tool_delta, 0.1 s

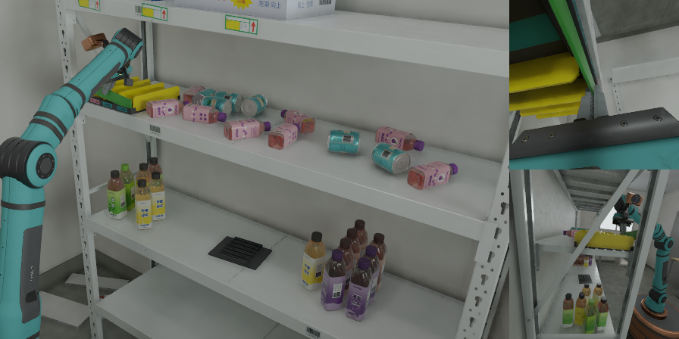R -508 471 1735, -46 81 37, -57 5 -82, 3. Base. Camera 1043, 2 40 92, 100 -5 0

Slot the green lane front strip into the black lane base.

R506499508497505503497 B500500500
